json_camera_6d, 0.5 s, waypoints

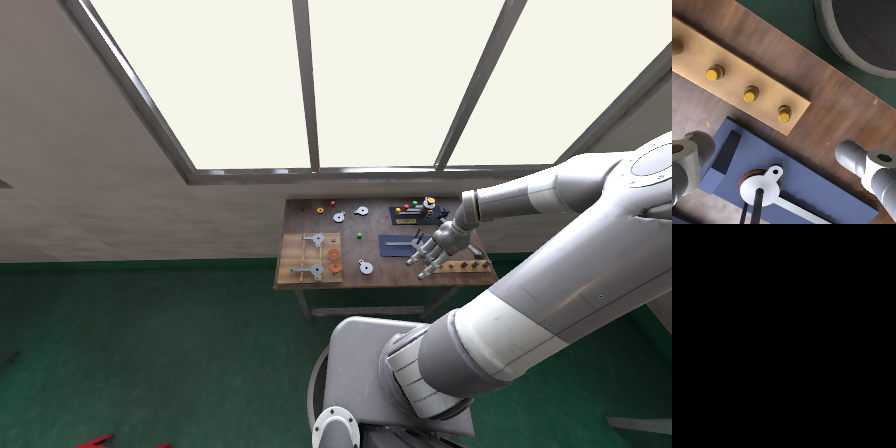R 378 116 823, 0 59 81, -86 41 -30, 90, tips 0 -64 176, 30 120 161, 0 49 178, -30 119 162. Base. Camera 1596, 0 -59 -81
{"arm": {"position": [0.378, 0.116, 0.823], "rotation": [0.511, 0.694, -0.507, -0.860, 0.411, -0.303], "gripper": 0.090, "thumb": [0.000, -0.064, 0.176], "index": [0.030, 0.120, 0.161], "middle": [0.000, 0.049, 0.178], "ring": [-0.030, 0.119, 0.162]}, "base": [0.000, 0.000, 0.000]}

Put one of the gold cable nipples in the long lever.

{"arm": {"position": [0.378, 0.138, 0.853], "rotation": [0.511, 0.695, -0.507, -0.860, 0.411, -0.303], "gripper": 0.052, "thumb": [0.000, -0.046, 0.176], "index": [0.030, 0.124, 0.157], "middle": [0.000, 0.027, 0.178], "ring": [-0.030, 0.124, 0.156]}, "base": [0.000, 0.000, 0.000]}
